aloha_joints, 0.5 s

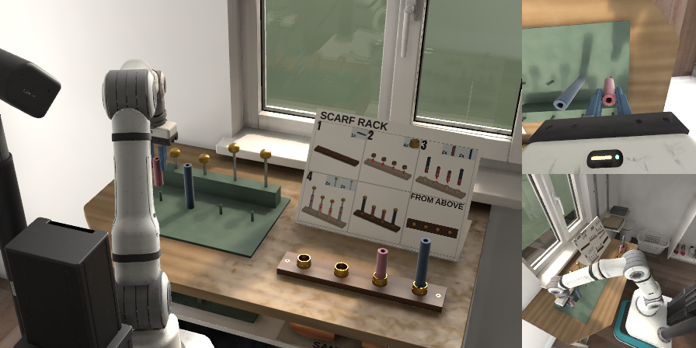R joints -24 21 95 0 64 24, 546 214 129, 0 0 -100, 1 100 0, 23. Torso joints 331. Base. Camera -860 -609 1038, 81 31 -51, 35 -94 -1
[-0.415, 0.372, 1.653, 0.002, 1.113, 0.424, 0.21, 0.331, 0.000, 0.000, 0.000]

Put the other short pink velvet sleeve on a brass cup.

[-0.318, 0.173, 1.910, 0.002, 1.058, 0.328, 0.00, 0.331, 0.000, 0.000, 0.000]
